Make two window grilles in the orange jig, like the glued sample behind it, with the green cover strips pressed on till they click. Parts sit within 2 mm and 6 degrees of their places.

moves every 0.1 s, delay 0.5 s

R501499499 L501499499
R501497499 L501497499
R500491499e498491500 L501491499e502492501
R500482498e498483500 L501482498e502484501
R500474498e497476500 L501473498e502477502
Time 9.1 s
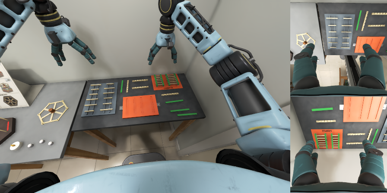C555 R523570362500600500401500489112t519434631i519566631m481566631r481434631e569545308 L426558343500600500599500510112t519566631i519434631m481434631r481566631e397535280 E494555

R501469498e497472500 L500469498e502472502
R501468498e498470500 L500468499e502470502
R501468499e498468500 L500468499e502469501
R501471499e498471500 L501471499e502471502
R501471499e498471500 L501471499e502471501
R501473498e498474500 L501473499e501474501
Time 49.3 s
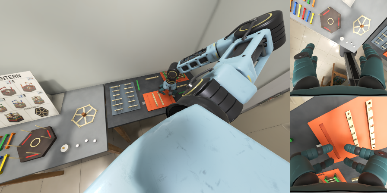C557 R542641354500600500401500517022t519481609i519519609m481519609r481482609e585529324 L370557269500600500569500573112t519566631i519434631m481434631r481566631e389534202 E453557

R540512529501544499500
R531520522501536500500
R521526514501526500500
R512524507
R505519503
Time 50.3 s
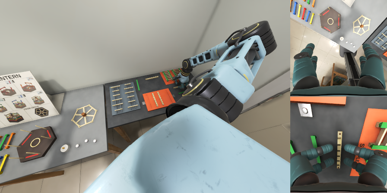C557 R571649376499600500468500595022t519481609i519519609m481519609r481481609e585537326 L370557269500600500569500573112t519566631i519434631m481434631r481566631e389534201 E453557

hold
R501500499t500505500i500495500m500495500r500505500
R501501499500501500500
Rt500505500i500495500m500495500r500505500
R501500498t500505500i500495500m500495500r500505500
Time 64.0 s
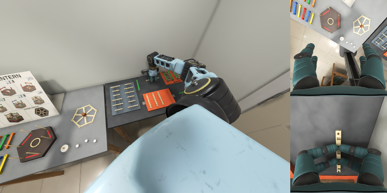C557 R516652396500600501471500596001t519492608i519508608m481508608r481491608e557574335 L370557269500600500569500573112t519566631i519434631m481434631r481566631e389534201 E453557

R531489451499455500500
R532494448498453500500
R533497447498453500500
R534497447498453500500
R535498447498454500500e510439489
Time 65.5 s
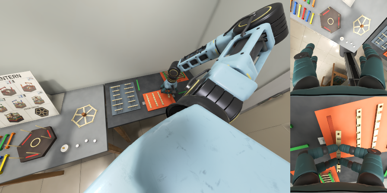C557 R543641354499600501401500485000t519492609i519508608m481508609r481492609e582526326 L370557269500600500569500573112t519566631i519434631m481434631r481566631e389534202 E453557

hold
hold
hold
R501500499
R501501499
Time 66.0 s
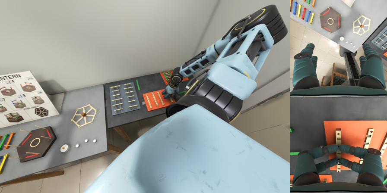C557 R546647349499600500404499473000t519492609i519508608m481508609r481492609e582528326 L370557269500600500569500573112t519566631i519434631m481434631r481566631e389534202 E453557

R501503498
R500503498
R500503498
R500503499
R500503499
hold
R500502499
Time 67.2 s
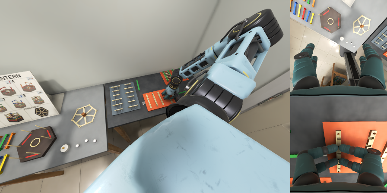C557 R546649349499600500404499473000t519492609i519508608m481508609r481492609e582530327 L370557269500600500569500573112t519566631i519434631m481434631r481566631e389534202 E453557

R501499499t500501500i500498499m500498499r500502499
Rt500500501i500499500m500499500r500500501
Rt500498500i500502500m500502500r500498500
R501498499t500495500i500505500m500505500r500495500
R500493498t500492500i500508500m500508500r500492500
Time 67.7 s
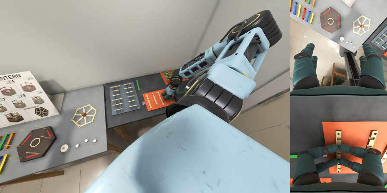C557 R546650349499600500404499473000t519492608i519508608m481508609r481492608e582530327 L370557269500600500569500573112t519566631i519434631m481434631r481566631e389534202 E453557

R500487498501499500500m500507500
R499477499504499501500t500496500
R499470499506500501500
R500466498508500502500r500499500
R500467497508500502500i500501500
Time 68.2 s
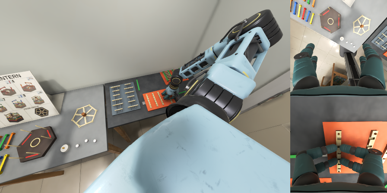C557 R546649349499600500404499473006t519489609i519511609m481511609r481489609e582530327 L370557269500600500569500573112t519566631i519434631m481434631r481566631e389534202 E453557

R500476497
hold
R500495499501500501500
hold
hold
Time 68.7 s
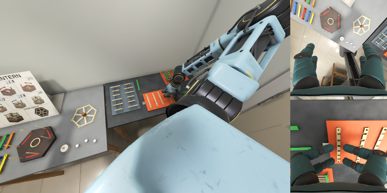C557 R546640349498600506404500472017t519483609i519516609m481517609r481483609e582521324 L370557269500600499569500573112t519566631i519434631m481434631r481566631e389534202 E453557

hold
Rt500499501i500500501m500501501
Rt500494508i500505508m500506508r500494508
Rt500480519i500520519m500521519r500479519
Rt500464521i500538522m500538522r500462522
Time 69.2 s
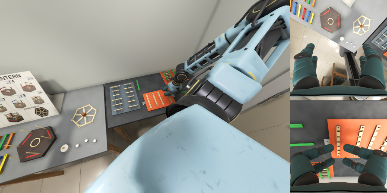C557 R546635349497599510404500472018t519483609i519517609m481517609r481483609e581515321 L370557269500600500569500573112t519566631i519434631m481434631r481566631e389534202 E453557

Rt500460513i500539515m500539515r500461515
Rt500473504i500532505m500531505r500468505
Rt500486500
Rt500495499m500508499r500492499
hold
R499498498t500505500i500494500m500494500r500506500
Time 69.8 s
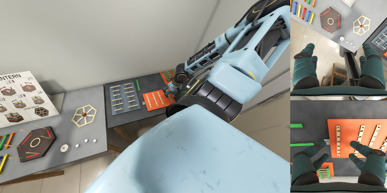C557 R546635349497599510404500472070t519456630i519542630m481542630r481458630e581515321 L370557269500600500569500573112t519566631i519434631m481434631r481566631e389534202 E453557

R493494497501503500500t500512500i500488500m500488500r500512500
R484489494501508500500t500512500r500512500
R471488489502518500500t500511499i500489499m500490499r500511499
R459490485503527500500t500511500i500489500m500489500r500511500
R451494483505534500500t500512500i500489500m500489500r500511500
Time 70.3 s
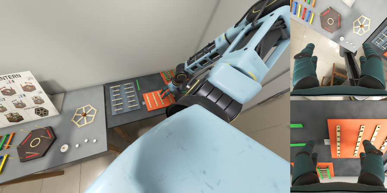C557 R546635349497599510404500472112t519435631i519566631m481566631r481434631e581515321 L370557269500600500569500573112t519566631i519434631m481434631r481566631e389534202 E453557

R448497484506538500500t500513500i500488500m500488500r500512500
R448498484506540500500t500512500i500489500m500489500r500511500
R448498484506540500500t500512500i500489500m500489500r500511500
R448498483506540499500t500512500i500488500m500488500r500512500
R448498482506540498500t500512500i500488500m500488500r500512500
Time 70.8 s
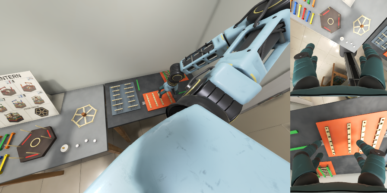C557 R537632346499599512400500491079t519453631i519549631m481549631r481451631e582517321 L370557269500600500569500573112t519566631i519434631m481434631r481566631e389534202 E453557

R448499482505540497500t500512500i500488500m500488500r500512500
R447499483505540497500t500512500i500487500m500488500r500512500e448592507
R447500483505540496500t500511500i500487500m500487500r500513500e438581503
R447502483504539496500t500505500i500487500m500487500r500513500e431564501
R447505483504539495500t500504500i500494500m500494500r500506500e428544503
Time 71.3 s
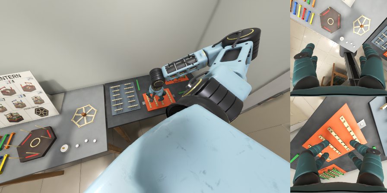C557 R517632340509598518409500542044t519472631i519533631m481533631r481468631e582541329 L370557269500600500569500573112t519566631i519434631m481434631r481566631e389534202 E453557

R450508484503537495500i500495500m500494500r500505500e431526505
R461513487503528496500t500505499i500494498m500494498r500506498e446511506
R475517491502517498500t500501499i500498499m500498499r500502499e465502505
R488514495501508500500t500499500i500499500m500499500r500501500
Rt500498501
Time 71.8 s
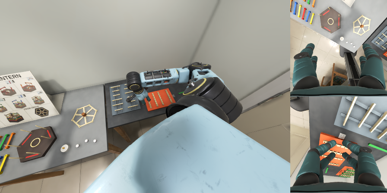C557 R497632334522596514445501583012t519487631i519515632m481515632r481485632e563575332 L370557269500600500569500573112t519566631i519434631m481434631r481566631e389534202 E453557

hold
hold
hold
hold
hold
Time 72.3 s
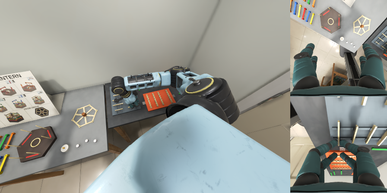C557 R485637330531595509472500596005t519489631i519511631m481511631r481489631e544582334 L370557269500600500569500573112t519566631i519434631m481434631r481566631e390534201 E453557

R501500500
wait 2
R501505500t500498500i500503500m500503500r500497500
R501510500
R501513500
R501512500
R501508499
hold
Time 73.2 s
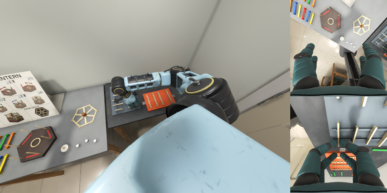C557 R485638330530595508473500596006t519488632i519511631m481511631r481489631e544581334 L370557269500600500569500573112t519566631i519434631m481434631r481566631e389534201 E453557

hold
hold
hold
Rt500506500i500494500m500494500r500505500
hold
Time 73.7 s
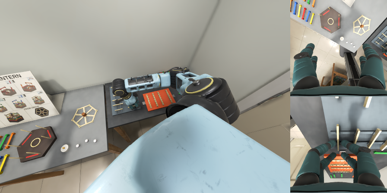C557 R485642330530595508473500596011t519487632i519514631m481514631r481486631e544582333 L370557269500600500569500573112t519566631i519434631m481434631r481566631e389534201 E453557

Rt500506500r500505500
Rt500505500i500494500m500494500r500506500
R501495500t500501500i500499500r500505500
R502488500t500504498i500495498m500496498r500504498
R511480502t500506497i500492496m500494497r500505497
R526476503t500506497
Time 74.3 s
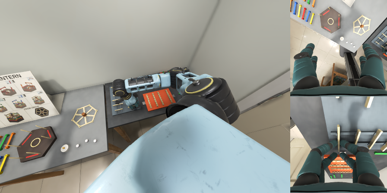C557 R485642330530595508473500596002t519491632i519510631m481509631r481490631e544583333 L370557269500600500569500573112t519566631i519434631m481434631r481566631e389534201 E453557

R545479506t500507497i500490496m500493497r500506497
R563486508i500491496m500494497
R575492510
R581496511t500506498
R582497511
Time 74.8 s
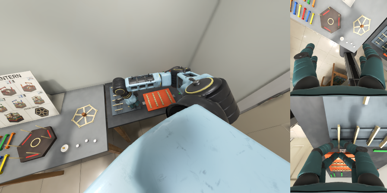C557 R486639330530595509473500596000t519493632i519509632m481506631r481493631e545582334 L370557269500600500569500573112t519566631i519434631m481434631r481566631e389534201 E453557

R582499513
R580500513
R576501513
R565505510
R550512507
